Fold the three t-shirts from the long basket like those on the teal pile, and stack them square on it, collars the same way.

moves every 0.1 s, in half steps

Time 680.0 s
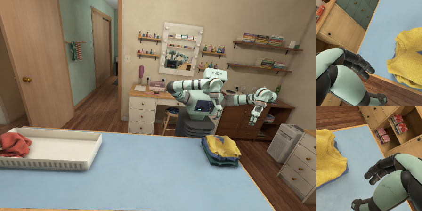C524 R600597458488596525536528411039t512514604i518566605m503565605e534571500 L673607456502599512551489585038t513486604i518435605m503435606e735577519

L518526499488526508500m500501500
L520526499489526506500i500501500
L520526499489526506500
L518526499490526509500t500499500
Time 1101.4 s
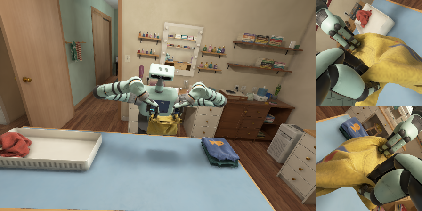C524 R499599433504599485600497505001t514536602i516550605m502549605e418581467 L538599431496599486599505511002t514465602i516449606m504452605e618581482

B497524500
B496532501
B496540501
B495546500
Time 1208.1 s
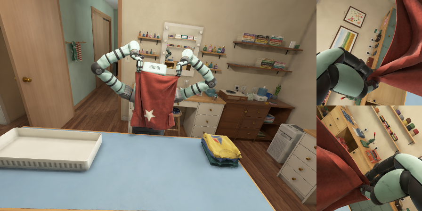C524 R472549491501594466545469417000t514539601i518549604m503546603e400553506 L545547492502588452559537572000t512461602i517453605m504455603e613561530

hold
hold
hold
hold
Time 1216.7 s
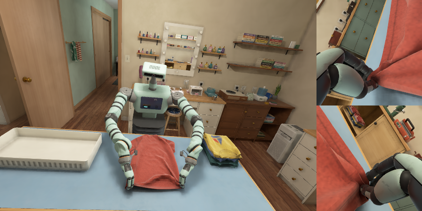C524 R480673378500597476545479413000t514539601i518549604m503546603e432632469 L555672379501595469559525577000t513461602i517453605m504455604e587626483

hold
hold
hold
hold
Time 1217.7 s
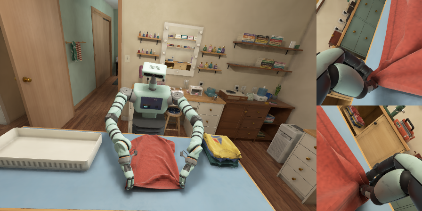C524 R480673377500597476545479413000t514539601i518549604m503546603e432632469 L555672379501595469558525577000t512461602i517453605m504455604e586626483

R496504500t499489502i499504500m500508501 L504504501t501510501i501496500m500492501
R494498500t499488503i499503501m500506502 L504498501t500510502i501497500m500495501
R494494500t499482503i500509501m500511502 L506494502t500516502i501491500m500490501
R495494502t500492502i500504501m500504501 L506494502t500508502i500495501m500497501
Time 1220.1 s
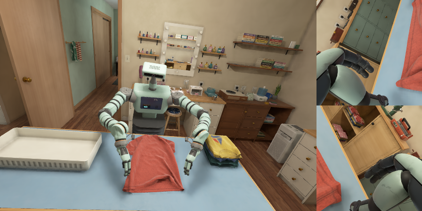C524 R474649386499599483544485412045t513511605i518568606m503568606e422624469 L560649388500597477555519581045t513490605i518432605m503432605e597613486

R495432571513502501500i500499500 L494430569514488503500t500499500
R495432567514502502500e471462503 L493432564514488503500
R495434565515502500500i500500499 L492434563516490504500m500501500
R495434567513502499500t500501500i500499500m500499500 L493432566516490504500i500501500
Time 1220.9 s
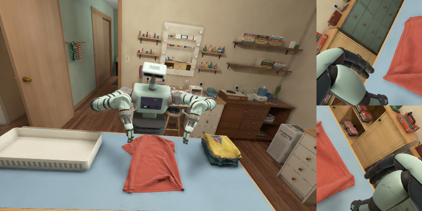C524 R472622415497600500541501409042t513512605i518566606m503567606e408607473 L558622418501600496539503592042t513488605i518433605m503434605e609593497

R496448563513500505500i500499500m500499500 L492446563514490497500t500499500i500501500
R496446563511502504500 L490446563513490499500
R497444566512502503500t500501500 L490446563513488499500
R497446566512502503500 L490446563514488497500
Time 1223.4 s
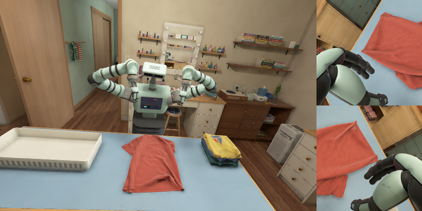C524 R470587469489596524535527410040t513513605i518566606m503566606e399569491 L552588472504597524520475595040t513487605i518435606m503434605e611565518

R493524497496490499500t500501500i500499500m500499500e488532487 L501524503497510503500t500499500m500501500
R486550492493478495500t500502500i500498500m500498500 L503550499492522503500t500498500i500501500m500502500
R483560489493474495500t500505499i500496499m500498499 L504560495492528503500t500495499i500504499
R481560488495472496500t500502500i500498500m500498500 L503560497494528504500t500498500i500502500m500502500
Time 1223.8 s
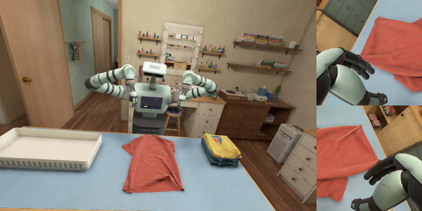C524 R467597467489598519548522415037t513515604i518564605m503564605e394579489 L552598470505598520533480592037t513485605i518436605m504436605e615571519

R481558488493472495500t500505500i500497500m500498500 L504558500492526503500t500495499i500503499m500502499
R483558489493474495500t500500501i500499500 L504558500492526503500t500501500i500499500m500501500
R483558489493474495500 L504558500494526504500t500496500i500502500m500502500
R482560486493474495500t500499500m500499500e474568505 L505560498493526506500t500500501i500500501
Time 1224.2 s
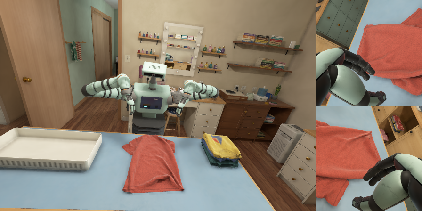C524 R463611464489599512565516426033t513517605i518561605m503562605e387592491 L553612469506599513552486584033t513483604i518438605m504438605e621580521

R484560487493474495500 L503560497491526505500t500496500i500502500e516528513
R484560485495474496500e481566510 L504560495492526503500t500501500i500501500
R486556492495472496500 L502554501494528504500i500500499
R491566496497472497500t500501500 L499564502498530506500i500499500
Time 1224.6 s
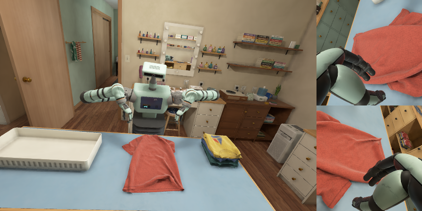C524 R459625460491599505580510441032t513517605i518561605m503562605e382607493 L553626467505600507569492572030t513482604i518439605m504439605e624586524

R492558493498472495500 L500558494498530506500
R492560493498472495500 L501560492496530505500i500500501
R494560493497472497500 L500560496496530505500
R494558493497472497500t500501500e505564509 L501560498498530506500
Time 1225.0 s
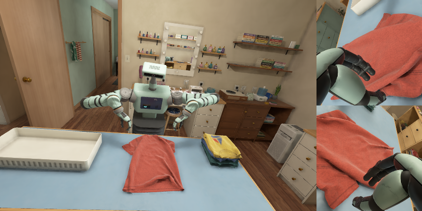C524 R457639457494600502591506460031t513518605i518561605m503562605e380619496 L552640464502600504584496554031t513483604i518438606m504439605e626593524

R491558494498472495500i500499500m500499500 L501558498499530504500
R491560494498472495500 L499558497497530503500
R492560493498472495500 L499558497496530505500
R492560493497472497500 L499558497496530505500
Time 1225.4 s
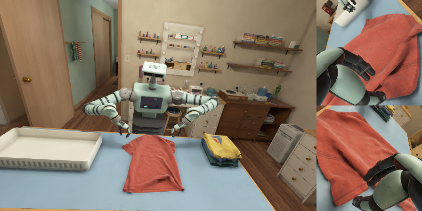C524 R455653455498600499598501481030t513518605i518561605m503561605e381632499 L551654463499600502595500532031t513483604i518439606m504439605e626600521

R493566497498476499500 L498564499497526503500
R495566502500482500500e514550508 L497566503500518500500e494536478
R497538503500490500500 L497540503500510500500
R499510502
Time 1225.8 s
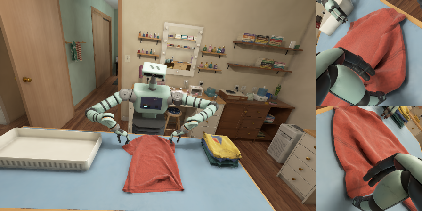C524 R454667454500600499600500495030t513518605i518561605m503561605e383642501 L550667463498600501598502518031t513483604i518439606m504439605e625607517

hold
L500496504
hold
hold
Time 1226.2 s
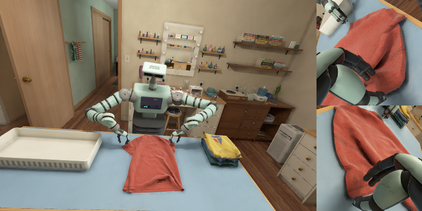C524 R454667454499600499600501495030t513518605i518561605m503561605e383642501 L550667463498600501598502518031t513483604i518439606m504439605e625607517

R500498500 L500498500
R499498497 L501500498
R499496497
R500496500
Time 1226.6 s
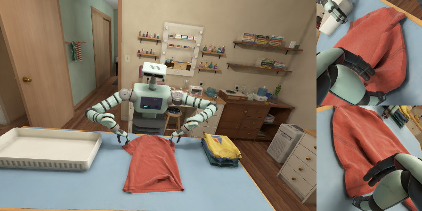C524 R454667453499600499600501495030t513518605i518561605m503561605e384642501 L550667462498600501598502518031t513483604i518439606m504439605e625608517

hold
hold
R501510503 L499508502
R501520503 L497520503
R502524501 L497524503
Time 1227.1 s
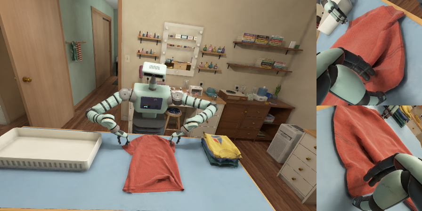C524 R454669453499600499600501495030t513518605i518561605m503561605e384643501 L550670462498600501598502518031t513483604i518439606m504439605e625609517

R504524501 L495522502
R503524503 L495524502
R501522503 L497522503
R501512503 L499512504
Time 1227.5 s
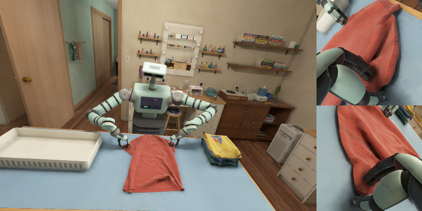C524 R454675453499600499600501495030t513518605i518561605m503561605e385646503 L549675462498600501598502518031t513483604i518439606m504439605e624612515

hold
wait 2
Rt500501499 Lt500499500i500501500
Rt500506499i500498500m500499500 Lt500494499i500505499m500501500
Rt500502500i500499500 Lt500498500i500503500
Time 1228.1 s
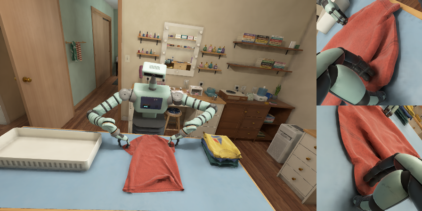C524 R455675453500600499600500495027t513520604i517560605m503560605e385647503 L548675463497600501598503518028t513481604i517440605m503440605e624612516

Rt500503500i500499500 Lt500497499i500503499
Rt500509498i500494499m500497499 Lt500491498i500507498m500503499
Rt499500500i500501500m500501500 Lt500501500i500501500m500499501
Rt500506499i500496500m500498500 Lt500495499i500504499m500501500
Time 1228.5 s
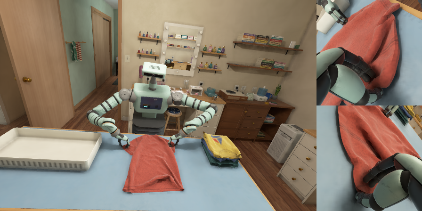C524 R455675453500600499600500495019t513526603i517557604m503558604e385647503 L548676463497600501598503518019t513475603i517445604m503442604e624613516

Rt501509498i500493499m500496500 Lt501490498i500507499m500503500
Rt501512496i500492498 Lt501485495i500510497m500504499
Rt501507498i500495499m500497500 Lt501489497i500508498m500504500
Rt501508497i500494498m500496499 Lt501492498i500507499m500504500
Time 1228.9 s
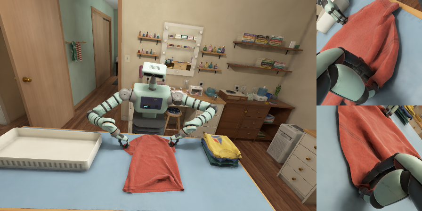C524 R455676453500600499600500495005t514535601i517551603m503554604e385647503 L549676463497600501598502518004t514465600i518451603m503446603e624613516

Ri500494499 Li500506499
Rt500507498m500496499 Lt501493498i499507498m500503500
Ri500494499 Lt500492497i499508497m500504499
Rt500507498i499494498m500497500 Lt500491497
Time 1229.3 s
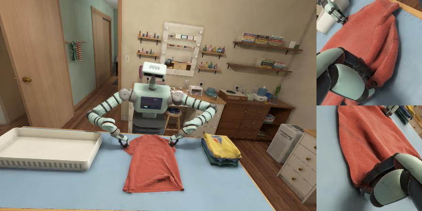C524 R454676453499600499600500495000t514538601i518549604m503550603e385647503 L548676463497600501598502518002t514465601i517451604m503449603e624612515

Ri499493498m500497500 Lt501491497i500509498
Rt501508497i499492497 Li500509497m500502500
Rm500497500 Lt501491496i500510497m500502500
Rt501509497i500491497 Lt501490496m500503500
hold
Rm500498499 Lt501489496i499511497
Rt501510496i500490497m500497499 Li499511496m500502499
Lt501488495m500503499
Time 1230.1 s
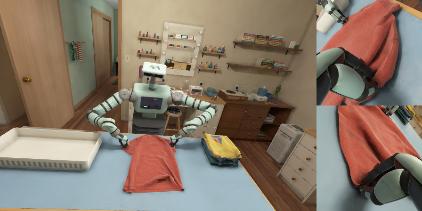C524 R454675453499600499600500495000t514538602i518549605m503547604e385647503 L548676463497600501598502518000t514465602i517452605m503453603e624612515

Lt501487495i500511495
Ri499489496
R500498500t501511495 L502494501
R497494501m501497499 L506478502
R497492501 L507464503i498512496
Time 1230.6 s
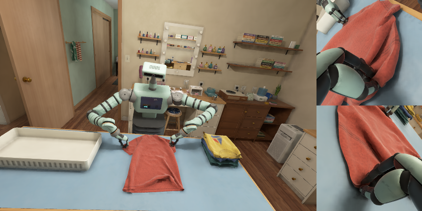C524 R454675453499600499600501495000t513538602i517549605m503547604e385646502 L549674463498600501598502518000t514464603i519452605m503454603e625611516

R497490503 L505460504
R497488503m500497499 L502460505
R497488503 L504460506t501487494i500512495m501502499
R495490502 L507462505i500513495
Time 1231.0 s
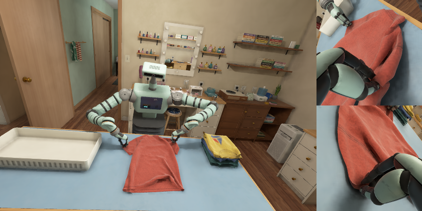C524 R454673453499600499600501495000t513538602i517549605m504546604e384645502 L550665463498600501598502518000t513465603i517453605m503454603e625607518

R493494501 L509466504
R493494501 L511468504i499512495
R493494501 L510468506
R493494501 L510468506m500503500
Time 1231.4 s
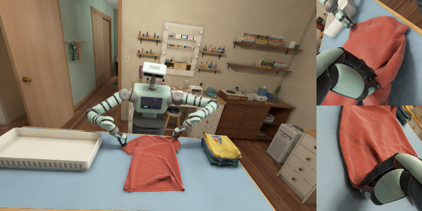C524 R452672453499600499600501495000t513538602i517549605m504546604e383644503 L553658464498600501598502518000t513465603i518453605m504454603e626603521

R493494501 L510468506
R494496500 L509474504t501486494i499512495
hold
Li499513495
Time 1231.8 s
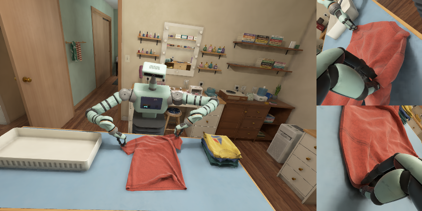C524 R451672453499600499600501495000t513538602i517549605m504546604e383644503 L554654464498600501598502518000t513465603i518453605m504455604e627601523

hold
hold
Lt501485494
hold
Lm500503499
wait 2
L503502503500500494500
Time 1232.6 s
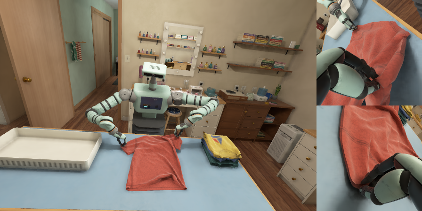C524 R451672453499600499600501495000t513538602i517549605m504546604e383644503 L554654464498600501598501518000t513464603i519454605m504455604e627601523

L505510504503500488500
L505516504504500484500m500504498
L506518502503500482500
L501518503502500486500
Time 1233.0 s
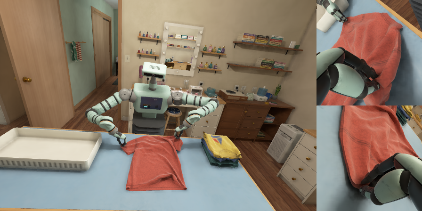C524 R451672453499600499600501495000t513538602i517549605m504546604e383644503 L556658465510599504598489518000t513464603i519454605m504455604e626601520

L492520503502500490500
L488520504501500492500e489504478
Re505506498 L487520506500500494500
L487520506500500494500
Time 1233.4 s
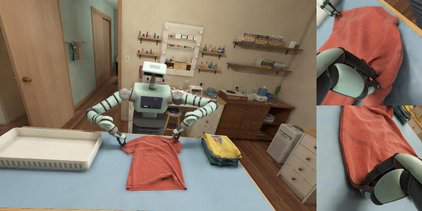C524 R451672453499600499600501495000t513538602i517549605m504546604e383644504 L554664466516599505597483518000t513464603i519454605m504455604e624602516

L488522504500500494500
L488516502
L487516506
L485514505
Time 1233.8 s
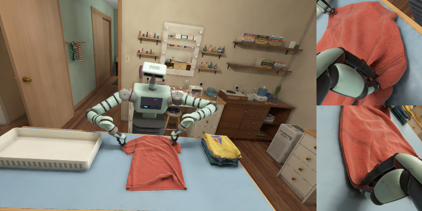C524 R451672453499600499600501495000t513538602i517549605m504546604e383644503 L551668466518598505597481518000t513464603i519454605m504455604e622606513

L485514505
L486516503
L488516504
L490510504
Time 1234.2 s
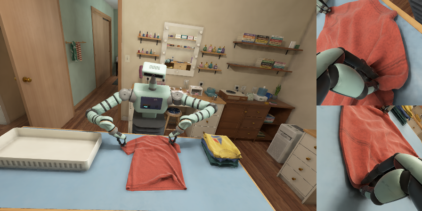C524 R451672453499600499600501495000t513538602i517549605m504546604e383644503 L548672466518598505597481518000t513464603i519454605m504455604e621608510

hold
L499498502
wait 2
Lt501487495i497511496m500502499
L501496503499500502500t500494498i498506498m500501500
L504496501t500507501i499496500m499493501
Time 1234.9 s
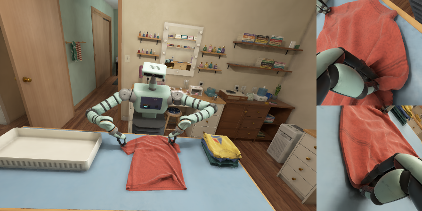C524 R451672453499600499600501495000t513538602i517549605m504546604e383644503 L548672466518598504597482518000t513465603i518454606m504455604e621609510

L504498501501500503500t500513501i500491500m499489501
L501498503500500504500t500510501i500494499m500493501
L501496503499500504500t500511501i500491500m500492501
L504486501499500504500t500511500i500489500m500490500
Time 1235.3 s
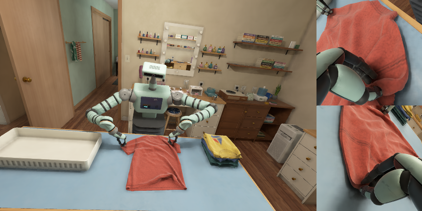C524 R451672453499600499600501495000t513538602i517549605m504546604e383644503 L548672466515599504597484518017t513476605i518446605m503446606e622609511

L507472503498500506500t500511500i500489500m500489500
L509462504499500508500t500507500
L510460502498500510500t500501500i500499500m500499500
L514462502499498508500t500501500i500499500m500499500
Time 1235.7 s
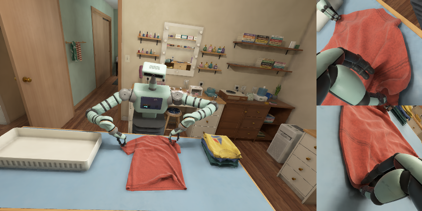C524 R451672453499600499600501495000t513538602i517549605m504546604e383644503 L550665466509600503598490518037t512485605i518436605m503435606e624606516

L519466501501496503500t500499500i500501500m500501500
L520468499500494500500t500501500i499500500
L520466499500492500500t501500500
L521466502500492500500t501500500
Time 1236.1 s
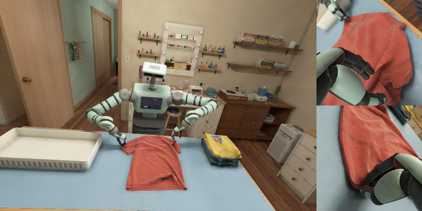C524 R451672453499600499600501495000t513538602i517549605m504546604e383644503 L554658466508600503597492522037t513485605i517436605m503436605e626601520

L522468500500494500500t500499500i500501500
L522468500500494500500
L520466499500494500500
L514474502501496498500
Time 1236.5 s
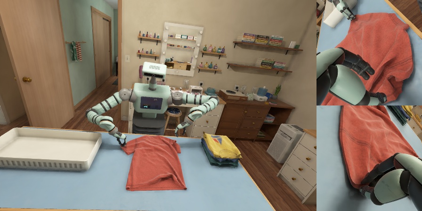C524 R451672453499600499600501495000t513538602i517549605m504546604e383644503 L559651466508600504596492527035t513485605i517437605m503436605e627597525

hold
hold
L499502502499500502500m500501500
L499518502499502504500t500499500e501504498
